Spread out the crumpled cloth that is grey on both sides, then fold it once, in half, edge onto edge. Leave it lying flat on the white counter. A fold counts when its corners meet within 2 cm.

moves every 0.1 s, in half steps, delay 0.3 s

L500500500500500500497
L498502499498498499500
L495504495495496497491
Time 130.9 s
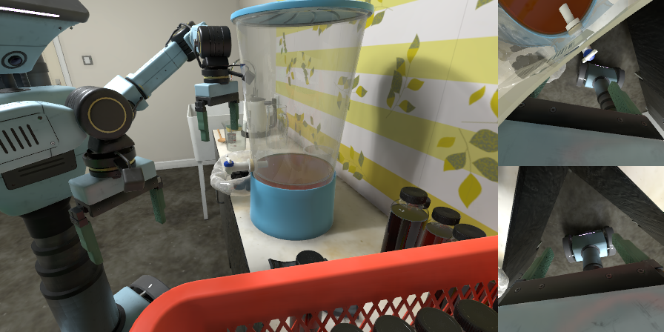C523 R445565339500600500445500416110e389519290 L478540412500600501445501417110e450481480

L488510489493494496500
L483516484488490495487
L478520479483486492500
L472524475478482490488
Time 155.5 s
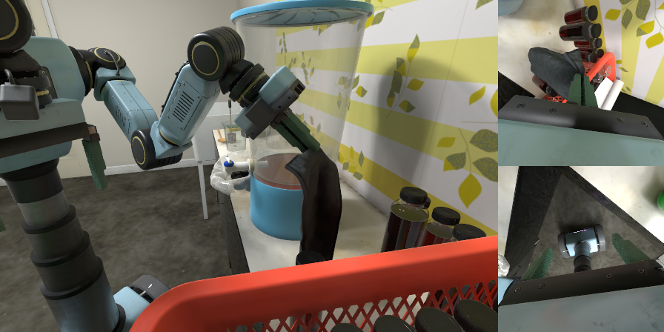C523 R432538323500600500445500416110e374493276 L525528347571568483557429458004e442542392

hold
hold
hold
hold
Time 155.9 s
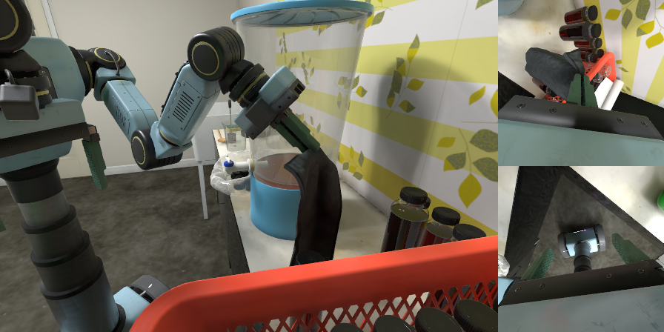C523 R432538323500600500445500416110e374493276 L525528347571568483557429458004e442542392

hold
hold
hold
hold
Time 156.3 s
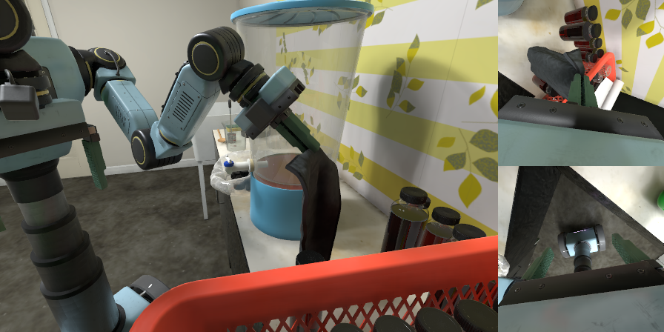C523 R432538323500600500445500416110e374493276 L525528347571568483557429458004e442542392

hold
hold
hold
hold
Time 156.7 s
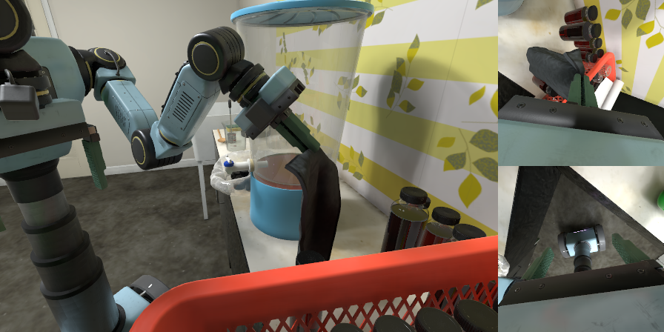C523 R432538323500600500445500416110e374493276 L525528347571568483557429458004e442542392

hold
hold
hold
hold
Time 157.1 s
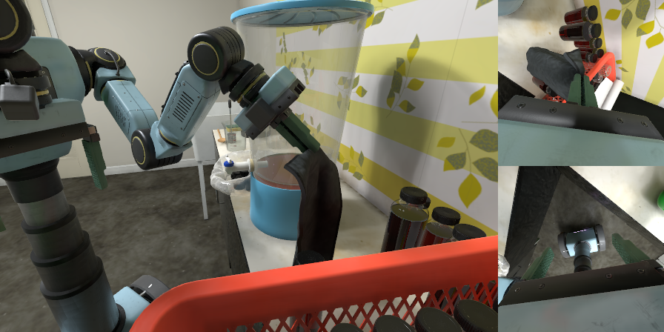C523 R432538323500600500445500416110e374493276 L525528347571568483557429458004e442542392

hold
hold
hold
hold
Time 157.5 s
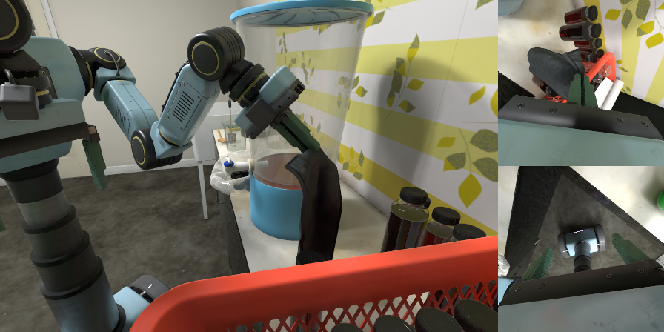C523 R432538323500600500445500416110e374493276 L525528347571568483557429458004e442542392

hold
hold
L509504495497500497500
L521510488494500493500
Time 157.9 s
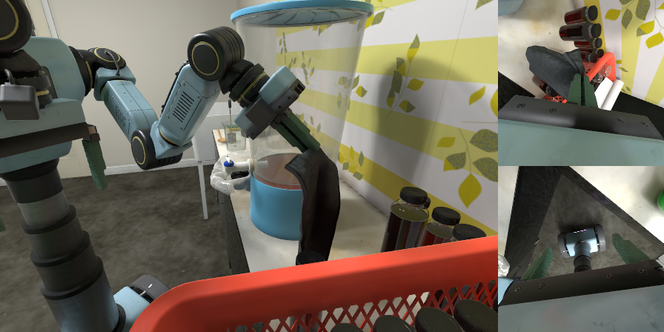C523 R432538323500600500445500416110e374493276 L525528347571568483557429458004e442542392

L541518476490502486500
L557520465486502481500
L571522457486502479500
L581522450485502477500
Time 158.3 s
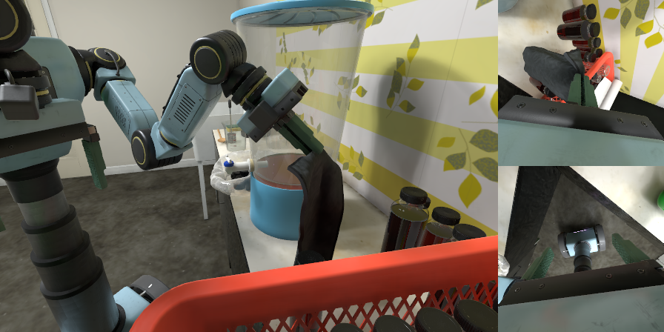C523 R432538323500600500445500416110e374493276 L528530345574565481555426460004e443542393

L585520449486500479500
L584518451487500483500
L566520461490500486500
L541526476493500490500
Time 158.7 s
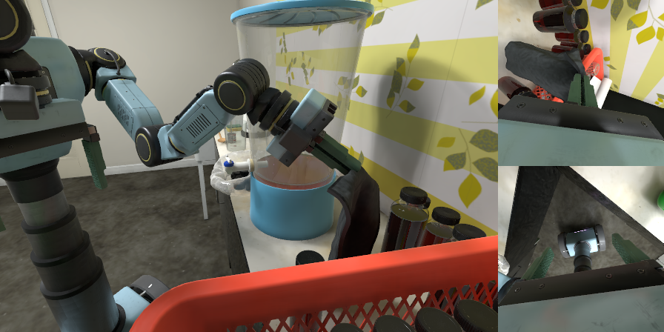C523 R432538323500600500445500416110e374493276 L544535335582551474543416468004e447537393

L503536497497500497500
L468546518501500502500
L441556533504500507500
L427558544507498510500e447596527
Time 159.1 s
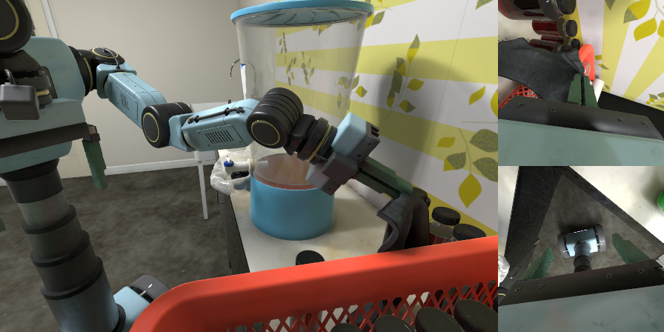C523 R432538323500600500445500416110e374493276 L555540328586543471536410473004e451529392

L422558547508498512500
L420560548508498512500
L422562547509496510500
L426564546509496510500
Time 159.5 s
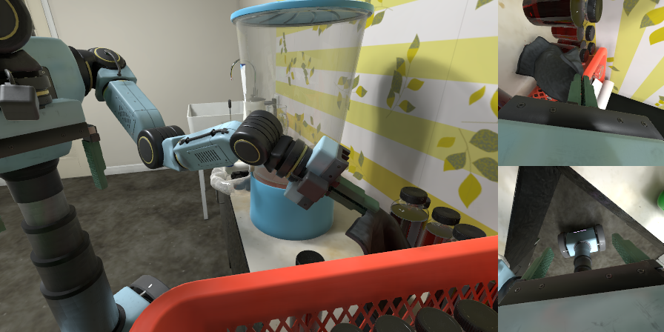C523 R432538323500600500445500416110e374493276 L543551336583549474541414471004e441549398

L429568543507498510500
L435570541507498509500
L440570538507496509500e449542533
L447568532505498509500
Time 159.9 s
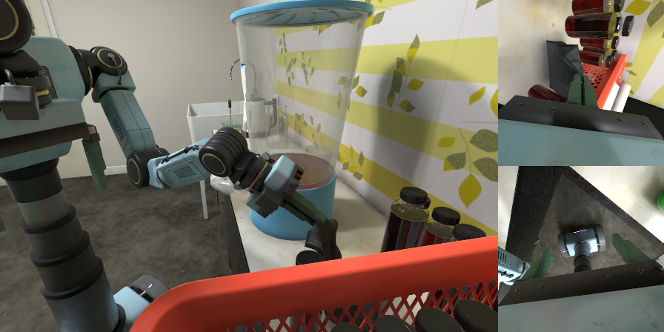C523 R432538323500600500445500416110e374493276 L527565347580556478548419467003e427563404

L454566528504498507500
L460564526504498505500
L467560522504500505500
L473558516
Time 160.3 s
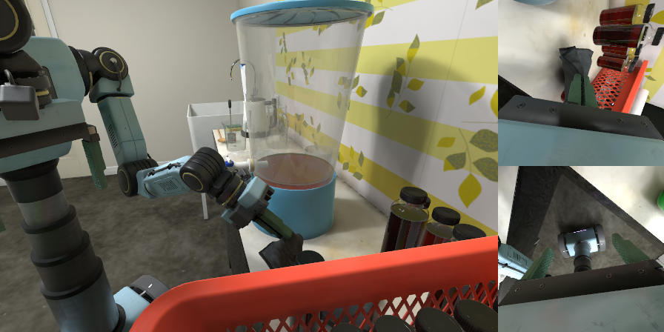C523 R432538323500600500445500416110e374493276 L515580355577562481553423464003e416571411

L479548514501500504500
L484540511
L490528507
L495518504500500500521
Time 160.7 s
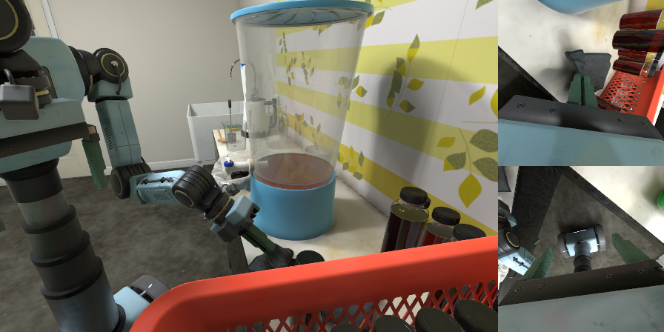C523 R432538323500600500445500416110e374493276 L508593359575564483555425463003e409575415

L497508503
hold
L500500500
hold
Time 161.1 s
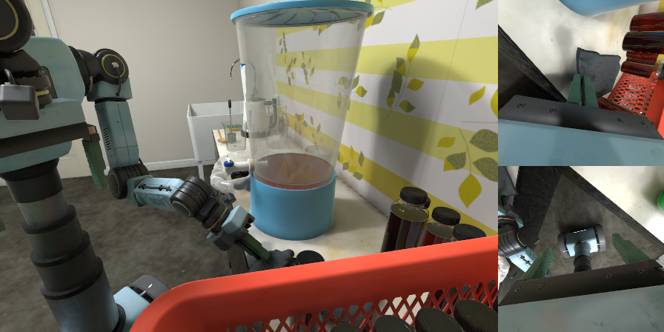C523 R432538323500600500445500416110e374493276 L506598360575564483556426463018e408575417

L496496501
L491492505
L486484508502500501500
L482474509504500505500e497502503
L483464505507500510500e508496491
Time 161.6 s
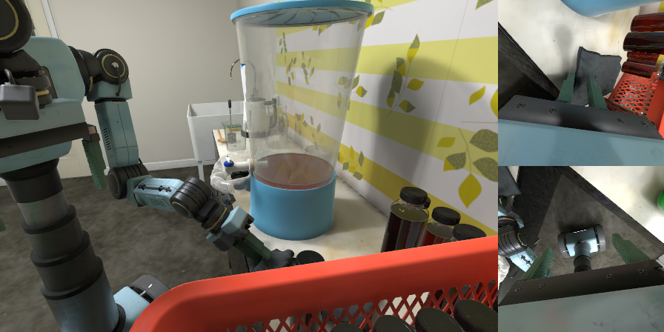C523 R432538323500600500445500416110e374493276 L506598361574565483556426463024e407576417

L487458499511500518500e527490484
L493456491513500523500e545480468
L501456489514500527503e554470456
L502460485513502532500
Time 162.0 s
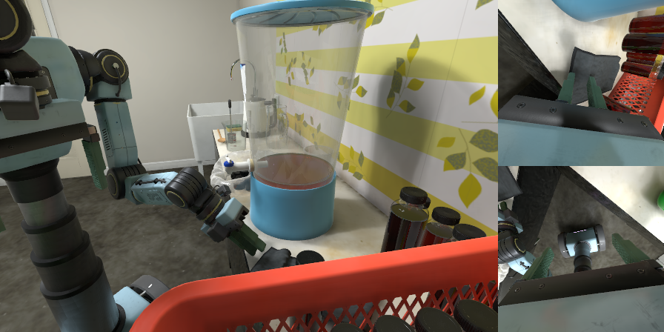C523 R432538323500600500445500416110e374493276 L502591363571569486560431460024e409575416

L502466485509504533504
L502470485505506534500
L502474485502506535504
L500476485500506535500
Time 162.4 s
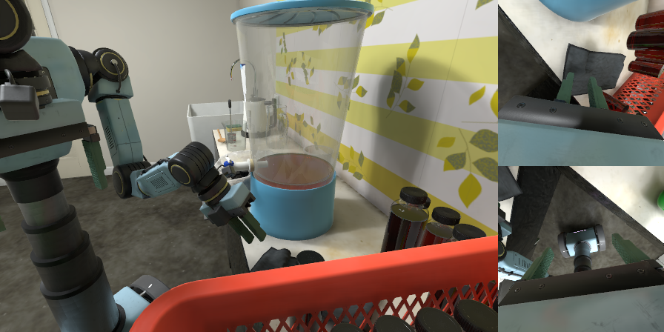C523 R432538323500600500445500416110e374493276 L502583360555583493572449453032e419568406

L500476485500506535503
L501476487500506531500
L501478487501504527500
L500484492502502520500
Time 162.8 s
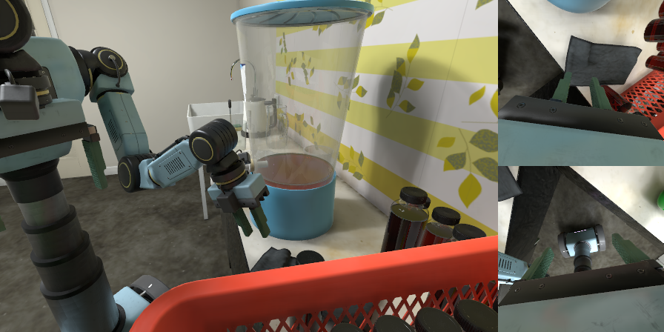C523 R432538323500600500445500416110e374493276 L502577357531595492580469448039e430557398

L500488494499502513500
L502494499500502506500
L500498500
L500500500
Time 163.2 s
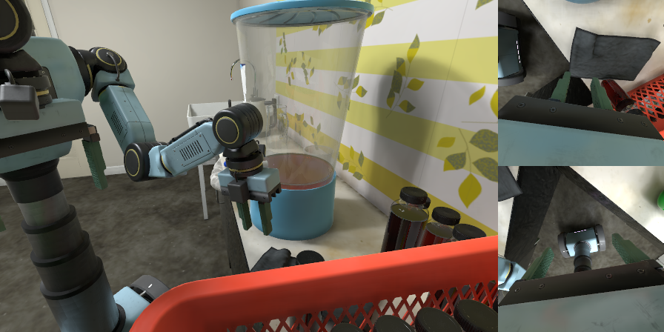C523 R432538323500600500445500416110e374493276 L502574354513599493582485445038e436550394

hold
hold
L501508502502500501500
L500520506506498500500
L501540512513498501500
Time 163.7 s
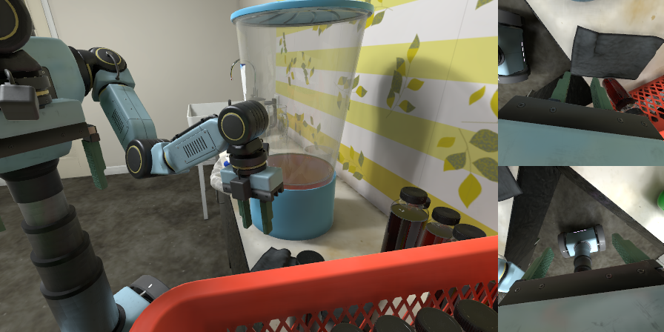C523 R432538323500600500445500416110e374493276 L502573354512599493582486445038e437549394

L502556516516498499500
L502570520521498500500
L502578520525498501500
L501574518521498500500
